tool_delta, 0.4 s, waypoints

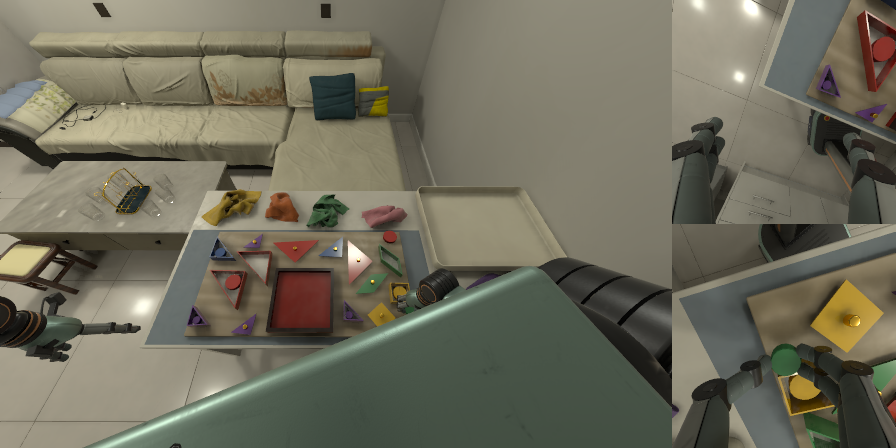R 253 789 188, -3 100 1, -97 -3 22, 25, tips 0 -21 145, 12 21 147, -12 21 146. L -573 605 70, 0 100 0, 94 0 34, 126, tips 0 75 145, 12 -74 147, -12 -74 147. Base. Head -20 56. Camera 1635, 0 83 56, 100 0 0

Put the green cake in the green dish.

R399543488500499536485t500508498i500493498m500494499 L501500500500500500500 B500500500
